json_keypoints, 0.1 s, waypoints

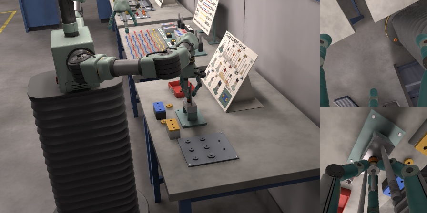R 486 -198 125, 0 0 -100, -100 8 0, 17, tips 0 -16 146, 14 8 146, -15 8 146. L 304 337 323, 0 0 -100, 0 -100 0, 142, tips 0 82 147, 71 -41 147, -71 -41 147. Base. Camera 21 -1684 864, 19 87 -45, 97 -25 -7
{"right": {"points": [485.4, -198.4, 244.8, 504.2, -199.9, 124.8, 466.9, -197.0, 124.8], "thumb": [0.0, -16.4, 146.0], "index": [14.1, 8.2, 145.9], "middle": [-15.4, 8.0, 146.2]}, "left": {"points": [304.5, 337.0, 443.3, 304.7, 255.6, 323.6, 304.2, 417.7, 323.1], "thumb": [0.0, 82.0, 146.6], "index": [71.1, -41.1, 146.5], "middle": [-71.1, -41.0, 146.5]}, "base": [0.0, 0.0, 0.000]}

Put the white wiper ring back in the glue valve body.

{"right": {"points": [485.8, -198.5, 308.3, 515.1, -201.3, 188.2, 456.0, -196.3, 188.3], "thumb": [0.0, -30.5, 146.1], "index": [26.7, 15.0, 146.0], "middle": [-27.7, 15.1, 146.4]}, "left": {"points": [304.6, 336.8, 443.3, 304.9, 255.5, 323.5, 304.4, 417.6, 323.1]}, "base": [0.2, 0.6, 0.000]}
